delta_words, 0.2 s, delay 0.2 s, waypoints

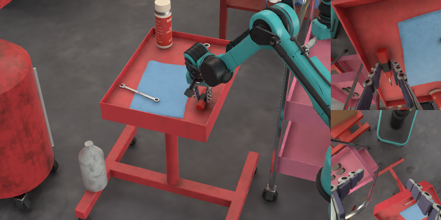R 463 1067 1432, 0 100 0, -91 0 -42, 116. L 91 1268 1518, 10 94 32, -96 0 30, 29. Camera 1304, -2 66 75, 100 3 0

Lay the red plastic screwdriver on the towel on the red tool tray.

R right 0 tipaway 0 L left 13 up 27 away 5 ccw 5 close 11
